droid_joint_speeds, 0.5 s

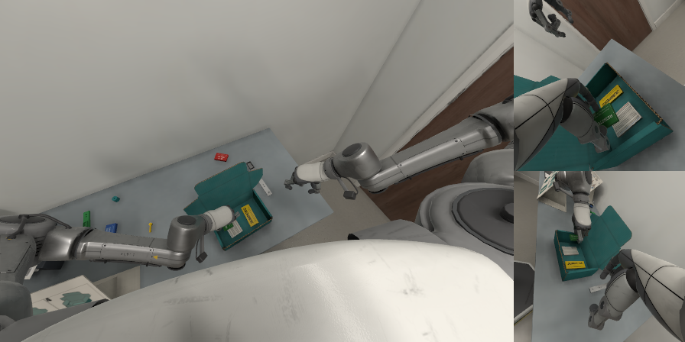R joints 68 85 -127 137 -15 -18 71, 356 -236 222, 0 0 -100, 46 89 0, 36, tips 13 15 126, 16 87 128, 7 47 80, -11 44 71. L joints 41 47 -108 126 -15 -50 52, 347 57 98, 24 6 -97, -31 95 -2, 20, tips 16 -26 122, 18 -74 123, 7 -49 67, -11 -47 60. Torso joints 934. Base. Head -13 58. Camera 122 -18 798, 52 -12 -85, -23 -97 0

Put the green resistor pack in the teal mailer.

[0.00, 0.00, 0.00, 0.00, 0.00, 0.01, 0.00, 0.65, 0.000, 0.000, 0.000, 0.000, 0.000, 0.000, 0.000, 0.000, 0.000, 0.000, 0.000, 0.000, -0.19, -0.18, 0.04, -0.50, -0.18, 0.29, 0.09, 0.95, 0.000, -0.002, 0.000, 0.000, 0.000, 0.000, 0.000, 0.000, 0.000, 0.000, 0.000, 0.000, 0.000, 0.000, 0.000, 0.000, 0.00, 0.00]
